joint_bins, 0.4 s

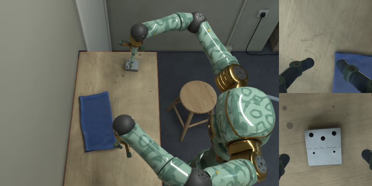R joints 114 68 -102 95 -86 91 -57, 404 -325 60, 17 -2 -99, -12 -99 0, 74, tips 0 -43 96, 0 42 97. L joints 130 24 -119 81 -53 87 57, 420 89 125, 0 0 -100, 98 18 0, 22, tips 0 17 96, 0 -17 97. Torso joints 772. Camera 381 429 1088, -1 -49 -87, -100 0 1

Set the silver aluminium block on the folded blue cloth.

110 132 123 138 118 107 134 227 128 128 128 128 128 128 128 128 128 128 128 128 128 68 128 128 128 128 128 128 128
